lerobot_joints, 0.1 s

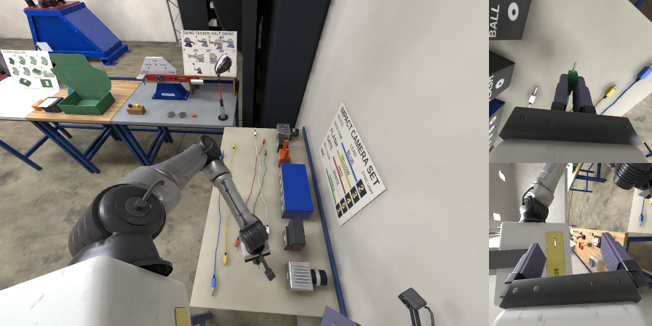R joints 33 19 -32 124 115 -84 31, 307 -11 1275, -60 78 -19, 34 4 -94, 94. L joints 41 53 -95 123 41 -60 -17, 282 186 897, 2 -21 -98, -99 9 -5, 13. Torso joints 521. Base. Head 69 52. Camera 187 70 1664, 22 58 -78, 93 -36 0
{"right_j1.pos": 33.0, "right_j2.pos": 18.7, "right_j3.pos": -31.8, "right_j4.pos": 123.7, "right_j5.pos": 115.4, "right_j6.pos": -84.3, "right_j7.pos": 30.8, "right_grip.pos": 100, "left_j1.pos": 41.1, "left_j2.pos": 53.3, "left_j3.pos": -94.7, "left_j4.pos": 122.6, "left_j5.pos": 40.7, "left_j6.pos": -59.6, "left_j7.pos": -16.9, "left_grip.pos": 14, "t1.pos": 520.9, "forward.pos": 0.0, "left.pos": 0.0, "turn_left.pos": 0.0, "pan.pos": 68.8, "tilt.pos": 51.6}

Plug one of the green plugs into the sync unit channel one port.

{"right_j1.pos": 33.1, "right_j2.pos": 18.6, "right_j3.pos": -31.8, "right_j4.pos": 123.7, "right_j5.pos": 115.4, "right_j6.pos": -84.3, "right_j7.pos": 30.9, "right_grip.pos": 100, "left_j1.pos": 41.5, "left_j2.pos": 58.3, "left_j3.pos": -92.4, "left_j4.pos": 121.1, "left_j5.pos": 42.2, "left_j6.pos": -56.1, "left_j7.pos": -13.4, "left_grip.pos": 0, "t1.pos": 520.8, "forward.pos": -0.1, "left.pos": 0.0, "turn_left.pos": 0.0, "pan.pos": 68.7, "tilt.pos": 51.6}
